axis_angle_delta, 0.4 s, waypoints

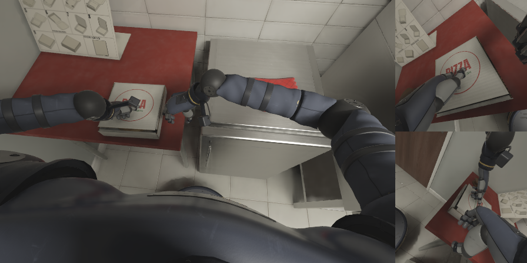R 393 130 950, 0 1 -100, -14 99 1, 40, tips 15 19 125, 21 74 126, 4 74 125, -13 75 122, -28 77 110. L 346 324 931, -25 -9 -96, -90 -35 26, 0, tips 64 -95 80, 23 -80 105, 4 -84 111, -13 -79 106, -32 -69 91. Base. Head 11 66. Camera 109 11 1523, 40 8 -91, 18 -98 0

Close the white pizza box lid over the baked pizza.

right position: -0.8 6.8 -1.1; rotation: 0.99 0.13 -0.06 12.7; gripper: 3.9; thumb: 0.0 -0.1 0.0; middle: 0.0 -0.1 0.0; ring: 0.0 0.0 0.0; little: 0.0 0.0 0.0
left position: -0.7 4.7 -0.7; rotation: -0.77 -0.50 0.39 0.1; thumb: 0.1 0.1 0.0; index: 0.0 0.0 0.0; middle: 0.1 0.1 0.0; ring: 0.0 0.0 0.0; little: 0.0 0.0 0.0
base: 0.0 0.0 0.0
